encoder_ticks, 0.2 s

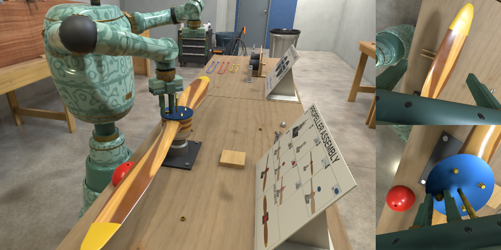R joints 110 48 -115 119 -112 87 -90, 401 -211 1055, 0 0 -100, 75 66 0, 21. L joints 103 59 -84 119 -122 124 115, 389 259 1169, 0 0 -100, 99 13 0, 110. Torso joints 410. Base. Camera 686 -1049 1433, -22 87 -44, 97 24 0
3303,2596,739,3398,772,3043,1029,21,3221,2717,1092,3402,657,3459,3360,110,410,0,0,2048

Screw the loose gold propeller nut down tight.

3325,2585,710,3396,793,3017,685,21,3221,2717,1092,3402,657,3459,3360,110,410,0,0,2048
